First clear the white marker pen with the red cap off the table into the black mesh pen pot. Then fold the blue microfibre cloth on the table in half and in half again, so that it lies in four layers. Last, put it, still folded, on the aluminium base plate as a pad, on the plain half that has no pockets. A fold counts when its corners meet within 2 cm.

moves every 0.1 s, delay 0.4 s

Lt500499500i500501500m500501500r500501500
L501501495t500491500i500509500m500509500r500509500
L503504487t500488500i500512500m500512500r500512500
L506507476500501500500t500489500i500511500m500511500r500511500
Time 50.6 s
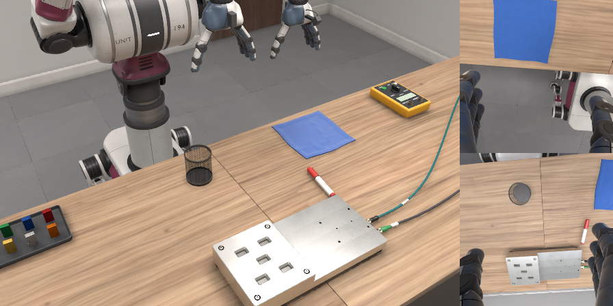C539 R490633501499600500587501549126t500425645i523574647m500574647r477574647e412562504 L546660571501600500413501451126t500576645i523426647m500426647r477426647e484552565

L510509466t500491500i500511500m500511500r500511500
L511512461500501500500t500493500i500511500m500511500r500511500
L510514459500501500500t500494500i500511500m500511500r500511500
L510516459499502500500t500494500i500511500m500511500r500511500
L509517460t500493499i500511500m500511500r500511500
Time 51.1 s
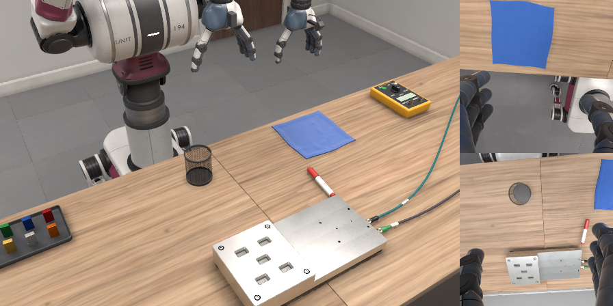C539 R490633501499600500587501549126t500425645i523574647m500574647r477574647e412562504 L547662563501600501412501452108t500564645i523438647m500438647r477438647e485554562

L509519461499501500500t500492499i500511500m500511500r500511500
L509521461t500491499i500511500m500511500r500511500
L509522462499502499500t500491500i500512500m500512500r500512500e511521478
L509522463t500490500i500505500m500505500r500505500
L510523464t500490500i500505500m500505500r500505500e518518487
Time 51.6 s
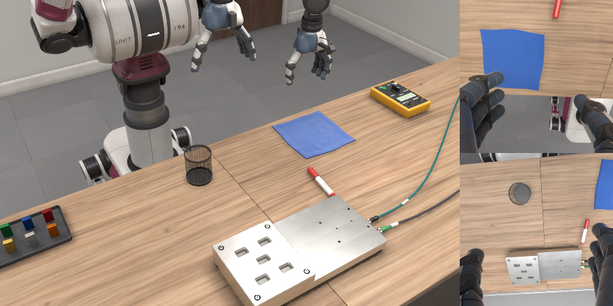C539 R490633501499600500587501549126t500425645i523574647m500574647r477574647e412561504 L552670542500600501411501454083t500555645i523455647m500455647r477455647e490561550

L510524465499501500500t500490500i500504500m500504500r500504500
L511525467499502500500t500489500
L510525468t500492499i500506499m500506499r500506499
L509526469499501499500t500497500i500501500m500501500r500501500
L509526469499501499500t500495499i500503499m500503499r500503499
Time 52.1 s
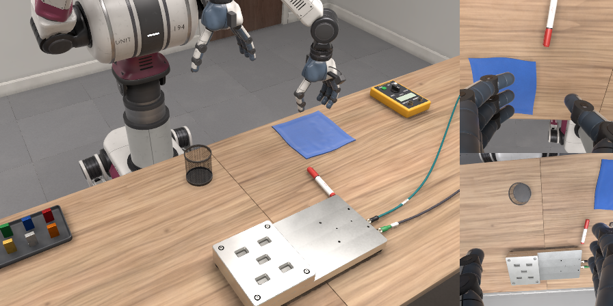C539 R490633501499600500587501549126t500425645i523574647m500574647r477574647e412562504 L557682522501600501411501455060t500543645i523466647m500466647r477466647e497572540

L508527470500502500500t500498500i500498500m500498500r500498500
L508528470
L508530472499501499500
L508532474499501499500
L508532477
